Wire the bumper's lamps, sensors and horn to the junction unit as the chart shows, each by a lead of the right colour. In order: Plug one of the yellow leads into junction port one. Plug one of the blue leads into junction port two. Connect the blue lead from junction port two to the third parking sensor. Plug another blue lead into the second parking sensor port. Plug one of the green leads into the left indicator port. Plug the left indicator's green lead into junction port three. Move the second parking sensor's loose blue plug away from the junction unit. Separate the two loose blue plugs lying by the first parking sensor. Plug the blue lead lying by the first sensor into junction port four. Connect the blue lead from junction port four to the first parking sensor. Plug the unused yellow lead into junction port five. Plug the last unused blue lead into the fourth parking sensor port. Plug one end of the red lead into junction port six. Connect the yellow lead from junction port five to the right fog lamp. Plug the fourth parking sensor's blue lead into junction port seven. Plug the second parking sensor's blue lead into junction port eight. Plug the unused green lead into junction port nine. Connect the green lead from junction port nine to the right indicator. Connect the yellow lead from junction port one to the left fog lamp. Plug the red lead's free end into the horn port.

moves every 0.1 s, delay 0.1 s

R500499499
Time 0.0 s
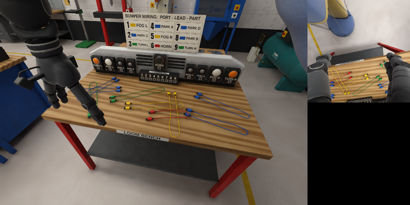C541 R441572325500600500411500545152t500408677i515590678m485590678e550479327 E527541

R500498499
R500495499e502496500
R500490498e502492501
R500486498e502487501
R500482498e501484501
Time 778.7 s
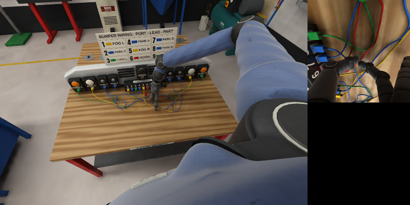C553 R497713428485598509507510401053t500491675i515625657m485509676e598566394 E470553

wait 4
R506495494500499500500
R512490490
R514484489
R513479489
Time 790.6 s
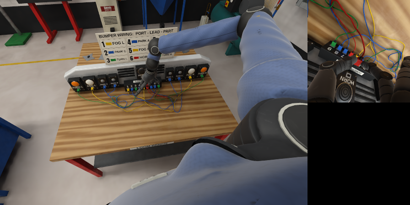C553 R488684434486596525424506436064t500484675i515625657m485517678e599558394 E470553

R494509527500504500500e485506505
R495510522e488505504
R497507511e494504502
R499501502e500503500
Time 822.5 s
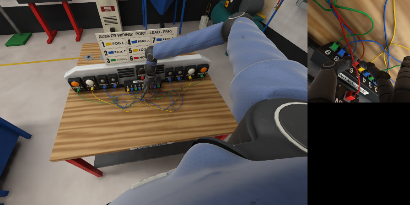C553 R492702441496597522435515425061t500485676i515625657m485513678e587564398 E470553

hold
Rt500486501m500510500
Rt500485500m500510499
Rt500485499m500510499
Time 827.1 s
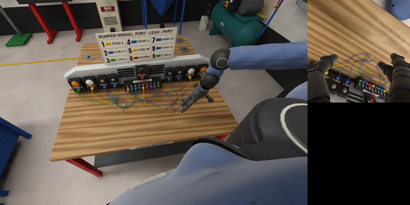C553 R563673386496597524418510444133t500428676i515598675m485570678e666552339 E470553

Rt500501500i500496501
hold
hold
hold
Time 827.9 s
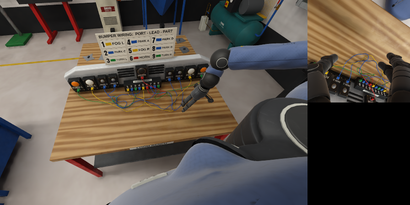C553 R563673386496597524418510444129t500428677i515590678m485570678e666552339 E470553

done
